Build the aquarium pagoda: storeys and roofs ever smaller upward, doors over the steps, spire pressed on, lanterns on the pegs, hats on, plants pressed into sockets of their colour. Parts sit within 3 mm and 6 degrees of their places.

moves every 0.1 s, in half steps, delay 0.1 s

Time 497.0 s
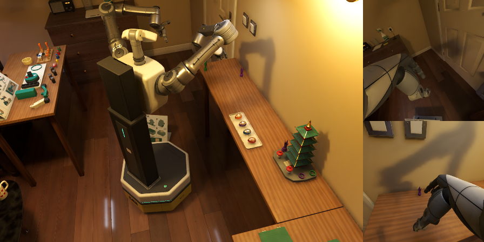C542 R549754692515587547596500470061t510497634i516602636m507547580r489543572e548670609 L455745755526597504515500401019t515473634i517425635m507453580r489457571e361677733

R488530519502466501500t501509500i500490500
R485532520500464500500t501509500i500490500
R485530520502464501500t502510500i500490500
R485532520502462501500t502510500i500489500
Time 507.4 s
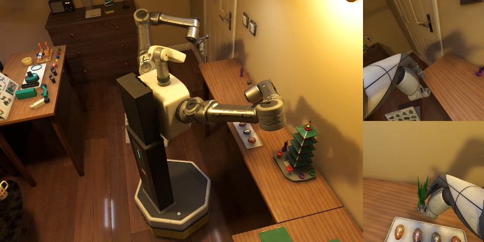C542 R591762559480585549598519507006t516536633i518566635m507549567r489546560e573683455 L523745691526597499494500400019t515473634i517425635m507453580r489457571e426677690

R499474393500512511500t506537482
R501474394498510510500t506537482
R501472394498510510500t506537482e405580421
R501472392499512508500t506537482e404582434
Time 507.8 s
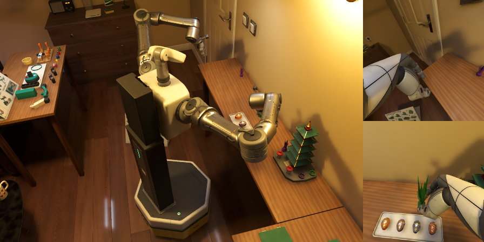C542 R591757537478583551597526499006t516536633i518566635m507549567r489546560e553698431 L523745691526597499494500400019t515473634i517425635m507453580r489457571e426677690

R499474393501512509500t506537482e408572451
R500474392500510511500t506537482e412560461
R500472392500510511500t506537482e420554473
R501472392499512508500t506537482e432544482
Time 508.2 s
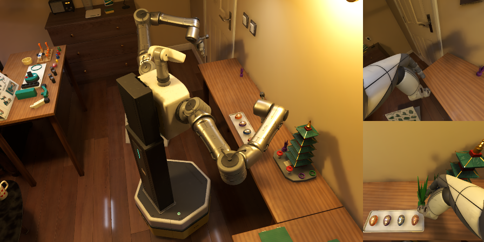C542 R591751514477582553594532491006t516536633i518566635m507549567r489546560e532715419 L523745691526597499494500400019t515473634i517425635m507453580r489457571e426677690

R501474392499512508500t506537482e438534487
R501474392501512509500t506538482e447526493
R502478395501512509500t506538482
R511488407498510504500t506537482e453476493
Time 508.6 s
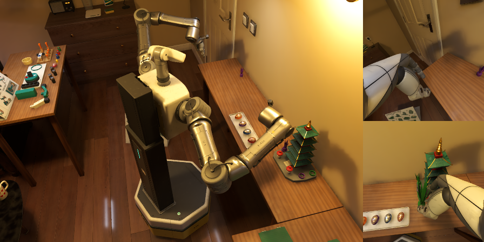C542 R592746491478580556591538482006t516536633i518566635m507549567r489546560e517724415 L523744691526597499494500400019t515473634i517425635m507453580r489457571e427676690

R518500421498510499500t506537482e445420497
R529508430497510497500t506537482e452398502
R545526434496512490500t506537482e477440503
R560546438496514483500t506538482
